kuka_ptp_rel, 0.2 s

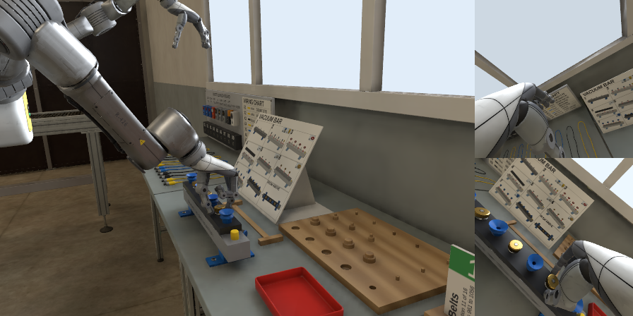R joints 25 105 -72 121 13 -22 90, 475 -525 92, 0 -1 -100, 100 -3 0, 19, tips 15 26 134, 17 75 135, 7 47 80, -11 43 71. L joints 111 37 -67 69 -102 90 -124, 674 -30 506, 0 0 -100, -100 0 0, 104, tips 9 10 133, 25 -112 135, 6 -113 135, -11 -113 131. Torso joints 757. Camera 85 -1242 415, 51 82 -24, 84 -54 -5

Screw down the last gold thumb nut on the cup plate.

R: PTP_REL {A1 -0.31, A2 0.18, A3 0.08, A4 -0.06, A5 -0.52, A6 0.27, A7 0.47}
R: GRIP(13.0)
R: SET_thumb({thumb_x 1.3, thumb_y 3.0, thumb_z 0.0})
R: SET_index({index_x 0.0, index_y -3.9, index_z 0.1})
